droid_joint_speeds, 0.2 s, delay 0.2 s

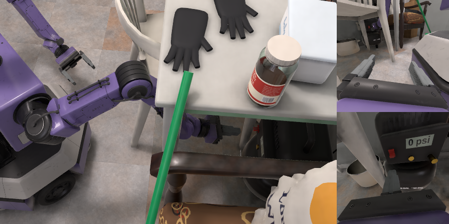R joints 121 18 -17 96 -150 -58 15, 613 -555 272, 76 -58 -29, -60 -80 -1, 0. L joints 93 49 31 112 61 -58 12, 352 70 203, 3 -100 -7, -97 -2 -24, 94. Torso joints 94. Camera -37 -852 1481, 36 37 -86, 75 -66 4

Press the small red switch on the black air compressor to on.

[-0.22, 0.07, -0.03, -0.54, -0.14, 0.40, -0.10, 1.00, 0.00, 0.00, 0.00, 0.00, 0.00, 0.00, 0.00, 0.00, 0.000]
